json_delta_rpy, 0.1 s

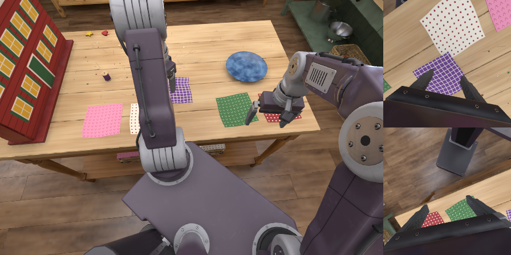R 383 30 138, 0 0 -100, -57 82 0, 110. L 316 463 71, 1 1 -100, -4 100 1, 78. Camera -11 42 698, 34 28 -90, 64 -77 0

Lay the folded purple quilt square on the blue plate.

{"left": {"position": {"x": 5.5, "y": -2.6, "z": 6.9}, "rotation": {"roll": -0.3, "pitch": -0.3, "yaw": 6.8}, "grip": 1.00}}
